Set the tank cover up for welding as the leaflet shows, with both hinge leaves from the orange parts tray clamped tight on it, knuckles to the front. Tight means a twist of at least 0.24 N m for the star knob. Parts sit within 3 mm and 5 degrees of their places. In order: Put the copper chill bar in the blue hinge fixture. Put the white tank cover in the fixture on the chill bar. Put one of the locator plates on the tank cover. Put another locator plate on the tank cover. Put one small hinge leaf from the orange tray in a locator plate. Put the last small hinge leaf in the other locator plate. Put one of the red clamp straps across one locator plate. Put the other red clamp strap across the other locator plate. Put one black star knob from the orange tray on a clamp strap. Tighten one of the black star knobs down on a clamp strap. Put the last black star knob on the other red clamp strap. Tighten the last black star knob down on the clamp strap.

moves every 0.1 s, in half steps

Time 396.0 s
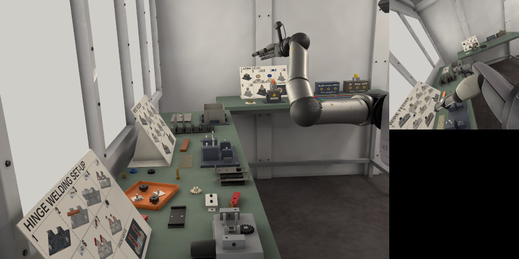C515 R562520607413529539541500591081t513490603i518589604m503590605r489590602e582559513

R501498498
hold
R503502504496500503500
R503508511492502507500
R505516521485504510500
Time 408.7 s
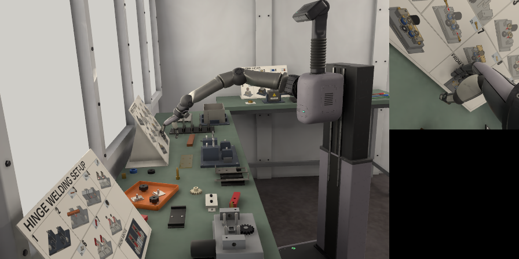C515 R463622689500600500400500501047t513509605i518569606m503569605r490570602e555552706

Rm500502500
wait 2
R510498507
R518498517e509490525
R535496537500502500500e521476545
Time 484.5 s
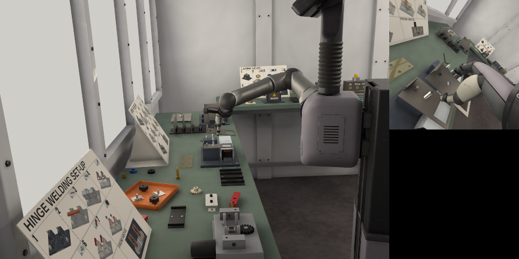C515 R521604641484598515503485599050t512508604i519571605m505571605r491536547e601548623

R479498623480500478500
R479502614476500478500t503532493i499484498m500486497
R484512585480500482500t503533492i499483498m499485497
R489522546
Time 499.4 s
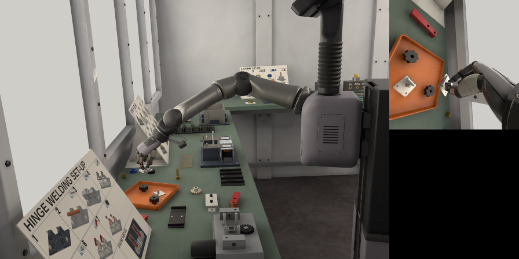C515 R453608550479593530417499444000t513530604i513547606m505537560r492534553e545543581

R582446580498470499500e580480618
R589470589498468499500e588500618
R593486593498468499500e594516612
R596496592498468499500e598532605
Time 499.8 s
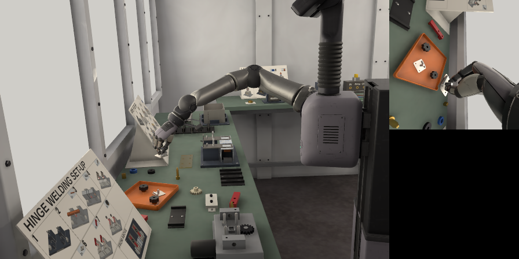C515 R467601565473593525429499429000t513530604i513547606m505537560r492534553e559541602

R594498592498468499500e602540594
R593498593499468497500e602546580
R593500593499468497500e598552567
R593500593499466497500
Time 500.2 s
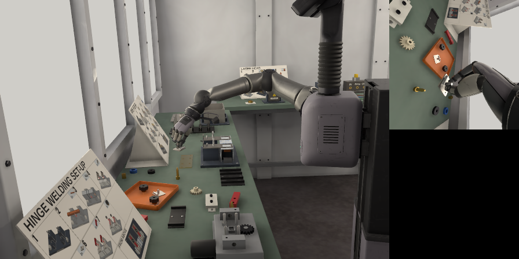C515 R483601582470593519444498417000t513530604i513547606m505537560r492534553e577548617

R593500593498466499500
R593500593498466499500
R593500593498468499500
R592500595498468499500
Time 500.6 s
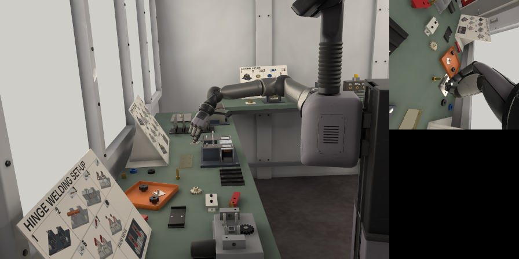C515 R499601598467593512461498408000t513530604i513547606m505537560r492534553e593555623

R592500595498468499500
R592502595500466500500
R593506593501468498500
R591514592499470497500
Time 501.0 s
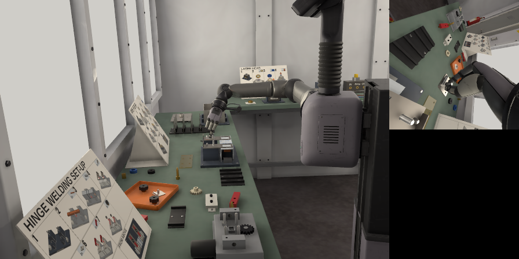C515 R515601615465593505480497402000t513530604i513547606m505537560r492534553e605560625

R588526590499472497500
R579542581499476497500
R568554568501482498500
R544554544
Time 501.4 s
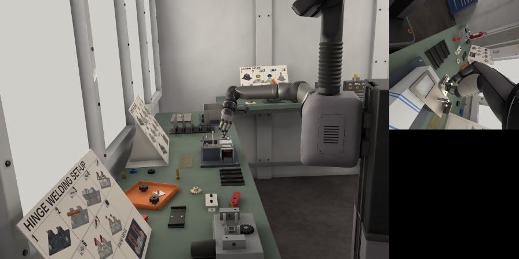C515 R527606628465594499493497400000t513530604i513547606m505537560r492534553e610562625

R523546521500494500500
R506528506500498500500
hold
hold
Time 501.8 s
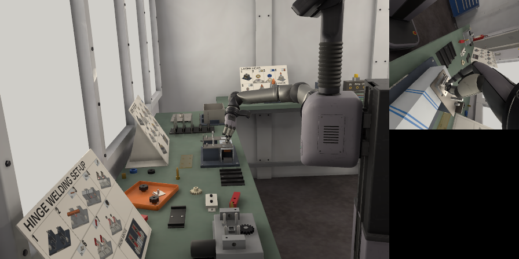C515 R531614632465594498497497400000t513530604i513547606m505537560r492534553e610563625

R502498496
hold
hold
hold
hold
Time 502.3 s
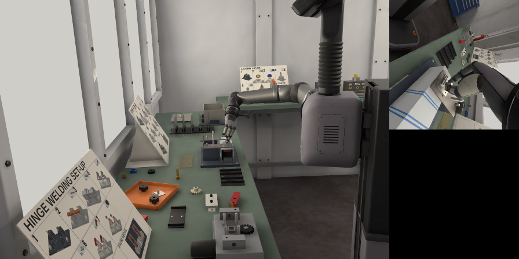C515 R531614632465594498496497400000t513530604i513547606m505537560r492534553e610563625

hold
R499498497
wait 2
R496502498490502490500
R495504497482504483500
R495508497483502484500
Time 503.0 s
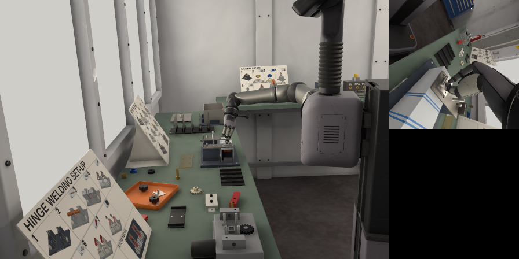C515 R531614632469595494495492400000t513530604i513547606m505537560r492534553e607563625

R496506498
R500504500
R499500502
R499500502
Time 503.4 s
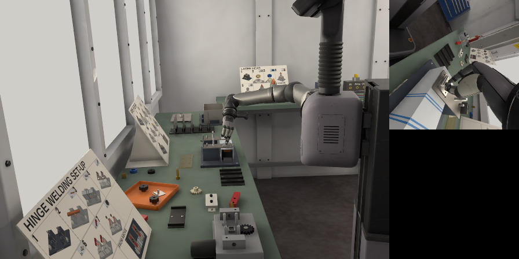C515 R531615632473596490495488401000t513530604i513547606m505537560r492534553e604563625

R497500501
R498502499504502505500
R499502497510502507500
R503502495512502511500
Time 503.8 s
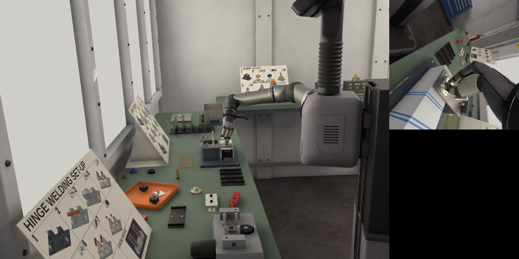C515 R531616632470595493494491401000t513530604i513547606m505537560r492534553e605563625

R503502495514500512500
R503502495
hold
hold
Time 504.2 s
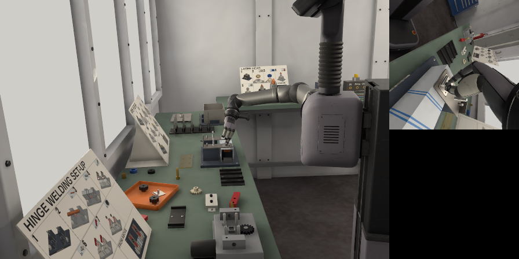C515 R531616632466594498495496400000t513530604i513547606m505537560r492534553e609563625

R501500498
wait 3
Rt501502500i500498500
Rt500501500i500499500
Rt500499500i500501500
Rt500498500i500502500
Rt500496500i499503500
Rt500495500i499504500
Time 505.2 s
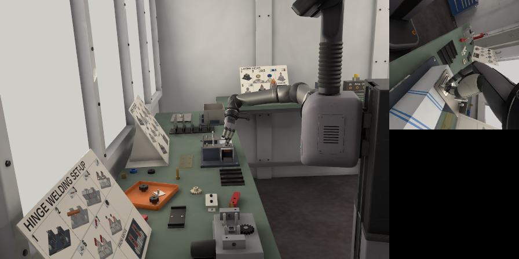C515 R531617632466594498495496400002t512528604i513549606m505537560r492534553e609563625

Rt500493500i499507499m500500501r500500501
Rt501493500m500500502r500500502
Rt501494500i500504500
hold
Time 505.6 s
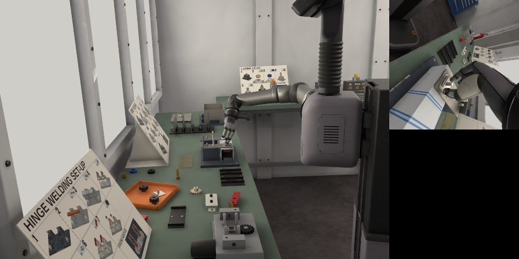C515 R531617632466594498495496400011t512522604i513555605m505537561r492534554e609563625

R499496497t501499500
R499484497
R498468495500502500500t500501501
R485448481503512499500t500503500
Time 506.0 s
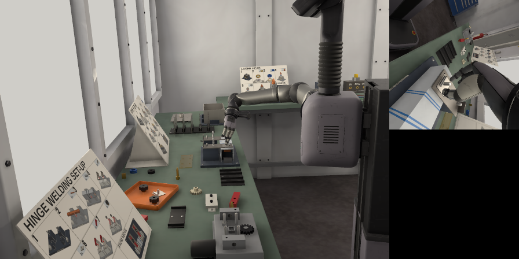C515 R531615632466594498495496400014t513520604i513556606m505537562r492534555e610563625

R471434462505522498500
R457434445506534501500
R449446434506540501500
R448462433503546504500
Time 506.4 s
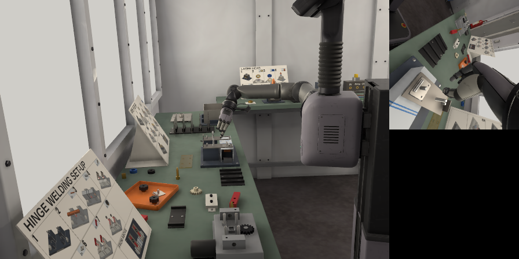C515 R524604624467594507477499403011t513522604i513556606m505537562r492534555e612562625

R449476434497546505500
R452486438493546508500
R454492441491546509500
R456494442490546510500
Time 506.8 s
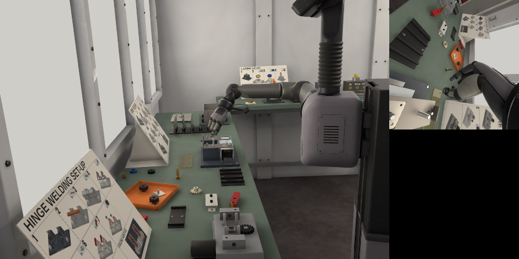C515 R516601614467593515451496413011t513523604i513556606m505537562r492534555e613562625

R455498444487544511500
R457498445484544512500
R457500445483544511500
R459498446482544513500
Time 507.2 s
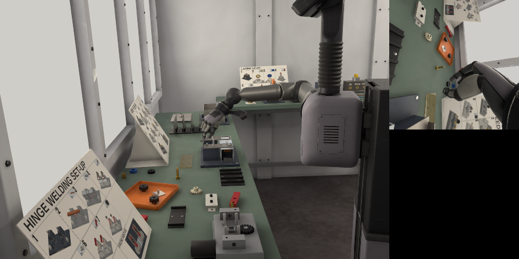C515 R508601605465592516430486430011t513523604i513556606m505537562r492534555e611561625

R459498446480542512500e476498503
R459498446478542511500
R458500448478542511500
R458500448478542511500
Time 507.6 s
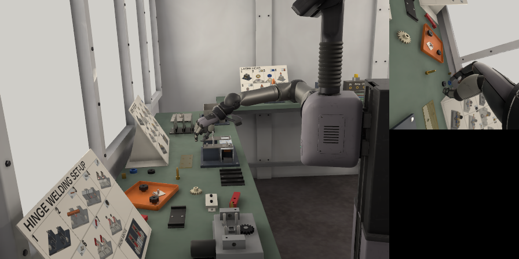C515 R501601596464592515416474453011t513523604i513556606m505537562r492534555e605560625

R458498448478540511500
R458498448476540510500
R458498448475542509500
R458496448475542509500
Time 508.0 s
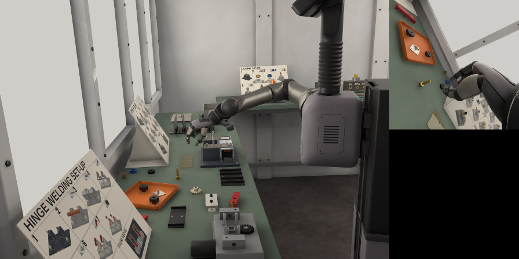C515 R493601587462592511409465479011t513523604i513556606m505537562r492534555e596559624

R458496448475542509500
R458498448474540506500
R459498450474540506500
R459498450473540504500
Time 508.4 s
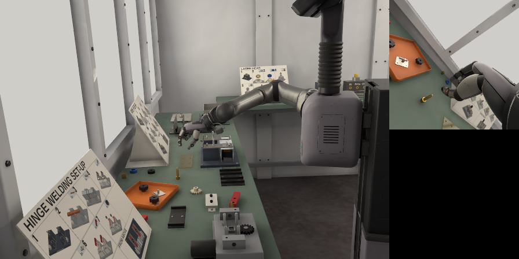C515 R486601578460592506409460507011t513523604i513556606m505537562r492534555e583559621

R460498451474540502500e424512468
R460498451472538501500e423512461
R461502450470538500500
R461506450471538498500
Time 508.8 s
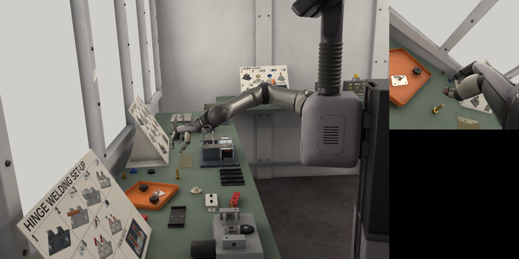C515 R478601569461592500414463535011t513523604i513556606m505537562r492534555e569561615

R460510451471538496500
R460518451472536494500
R460526451470536493500
R460538451471534491500
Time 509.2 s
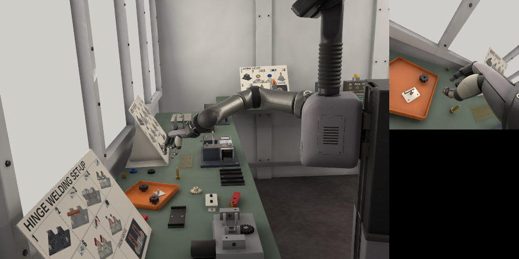C515 R471604561463593492424475560011t513523604i513556606m505537562r492534555e558563606

R460548451470534488500
R459558453469532486500e451542439
R463564455471530487500e457542440
R472562467479522489500e469538452
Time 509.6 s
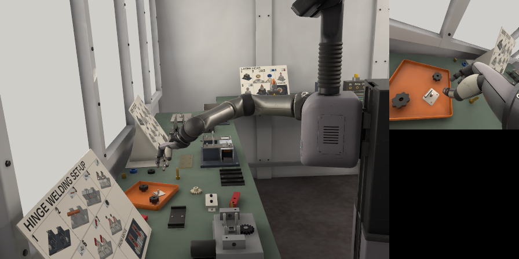C515 R464614553468593481436494577011t513523604i513556606m505537562r492534555e548569595

R484550480488512493500
R494528490495506497500
R500512496
hold
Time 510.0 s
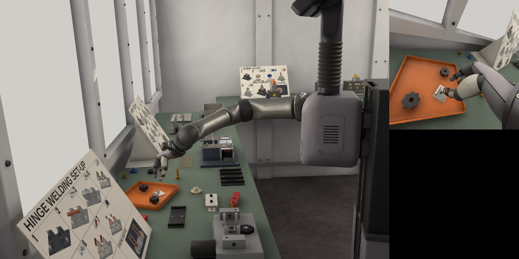C515 R462621550470593478441500581011t513523604i513556606m505537562r492534555e546572591

hold
hold
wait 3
R501496498504500497500
R499492497507500492500
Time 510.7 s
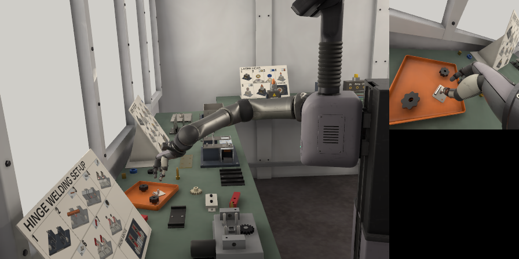C515 R462621550471593479441500581011t513523604i513556606m505537562r492534555e546572591

R497490494513498484500
R495488493518498475500
R495486493521500470500
R495486493523500469500
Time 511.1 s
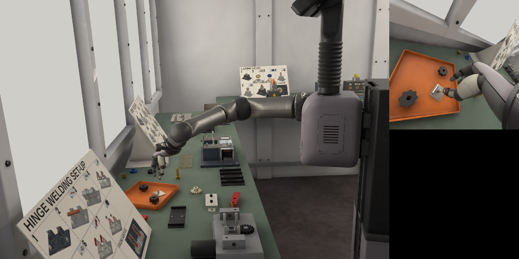C515 R461619550485598489440500580011t513523604i513556606m505537562r492534555e542569585

R495490493522500471500
R497494494521498473500
R498506495515500481500
R500514496507500490500
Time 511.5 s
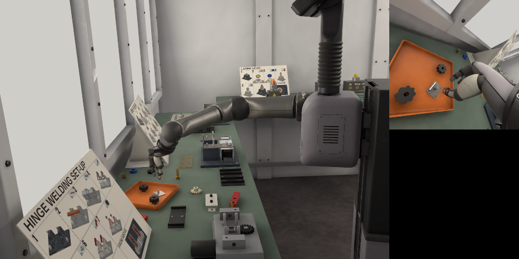C515 R461619549499600500440500580011t513523604i513556606m505537562r492534555e538567575

R501514498
hold
hold
R501498498
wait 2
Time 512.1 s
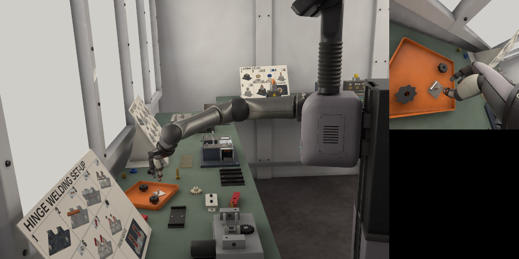C515 R461621549500600500440500580011t513523604i513556606m505537562r492534555e538567573

hold
R503510499
R505524498e500520500
R505546498
R504560500500502500500
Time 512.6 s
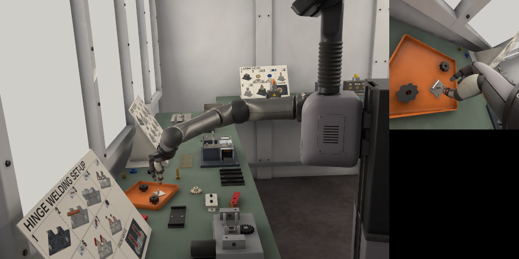C515 R461624549500600500440500580011t513523604i513556606m505537562r492534555e538570573

R503558499
R501544498
hold
R501508498
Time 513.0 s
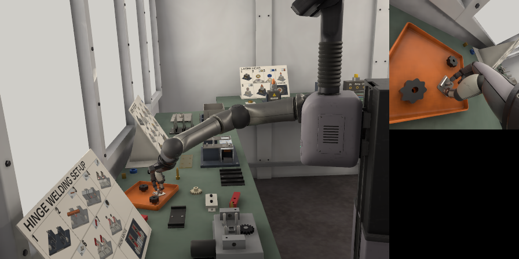C515 R461633549500600500441500580011t513523604i513556606m505537562r492534555e538574572

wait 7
R503498499
hold
hold
R503498499
hold
hold
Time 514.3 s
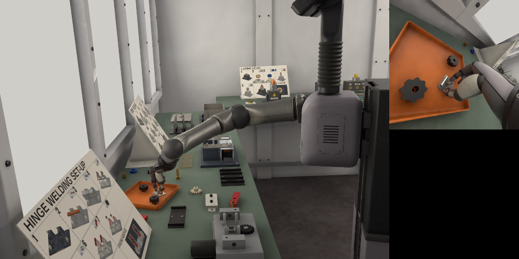C515 R462633549500600500441500580011t513523604i513556606m505537562r492534555e538574572

Rt499503500i500495500
Rt499504500i500494500
Ri500494500
Rt500504500i501494500
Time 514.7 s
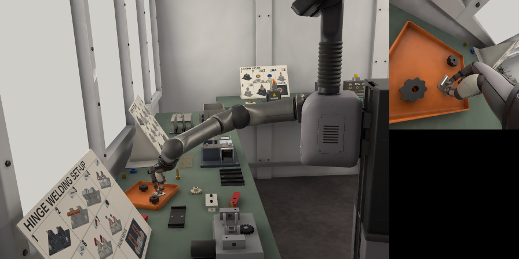C515 R462633549500600500441500580005t512526604i513550606m505537562r492534555e538574572

Rt500504500i501494500
Rt500504500i501493499
Rt500504500
Rt500502500
R501496498t500502499m500500499r500500499
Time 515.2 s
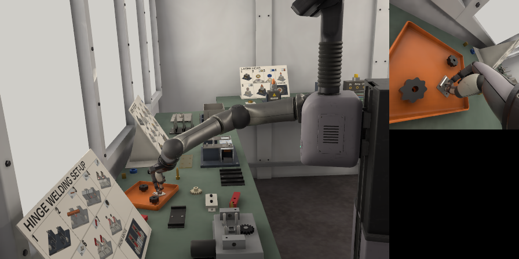C515 R462633549500600500441500580000t512529605i514546606m505537562r492534555e538574572

R501488498m500500498
R501474498r500500498
R503450499500496500500t501503499
R503426499500492500500e504468522
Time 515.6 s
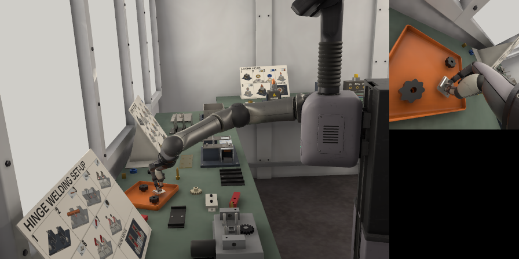C515 R462631549500600500441500580000t512528604i514545606m505537560r492534554e538572573

R502404501500482500500e504460530
R501394498500474500500
R501398498500472500500
R503410499500474500500
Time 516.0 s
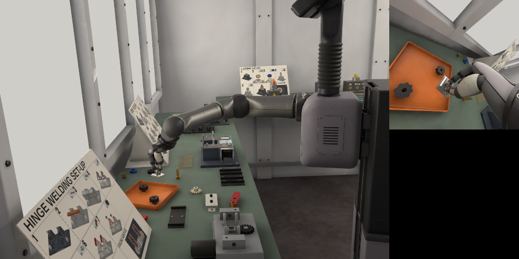C515 R462613550500600500430500572000t513528604i514545606m505537560r492534553e540564578

R504426497500478500500
R501440498500482500500e508478515
R501462498500488500500
R501482498
